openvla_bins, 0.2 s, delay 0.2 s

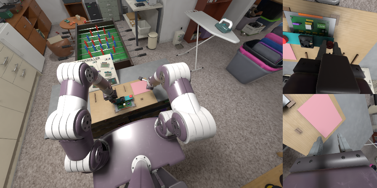R 62 -80 827, -10 2 99, 18 -98 4, 50. L -234 59 800, 0 51 86, -96 24 -14, 24. Base. Camera 808, 0 -51 -86

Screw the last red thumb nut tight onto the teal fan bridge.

128 128 128 128 128 128 135 128 128 128 129 128 127 107 128 128 128
